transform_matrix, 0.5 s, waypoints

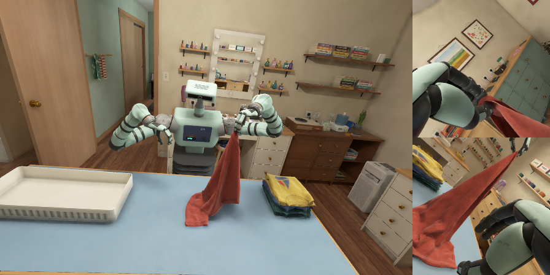R 431 -179 1090, 20 31 -93, 50 78 37, 42, tips 12 12 104, 18 67 106, 3 67 105. L 590 128 1246, 41 -35 -84, -64 55 -54, 0, tips 12 -38 102, 17 -48 105, 4 -45 104. Base. Camera 1281 -91 1514, -91 12 -41, 8 99 11
right matrix: -0.841 0.503 0.199 0.431 0.541 0.783 0.308 -0.179 -0.001 0.367 -0.930 1.090; gripper: 0.042; thumb: 0.012 0.012 0.104; index: 0.018 0.067 0.106; middle: 0.003 0.067 0.105
left matrix: -0.657 -0.635 0.405 0.590 -0.754 0.553 -0.355 0.128 0.001 -0.539 -0.843 1.246; gripper: 0.000; thumb: 0.012 -0.038 0.102; index: 0.017 -0.048 0.105; middle: 0.004 -0.045 0.104
base: 0.000 0.000 0.000

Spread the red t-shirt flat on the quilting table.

right matrix: -0.861 0.479 0.170 0.462 0.509 0.814 0.280 -0.236 -0.004 0.327 -0.945 1.121; gripper: 0.043
left matrix: -0.680 -0.628 0.379 0.614 -0.733 0.582 -0.351 0.091 -0.001 -0.517 -0.856 1.233; thumb: 0.015 -0.052 0.096; index: 0.017 -0.034 0.099; middle: 0.004 -0.042 0.102
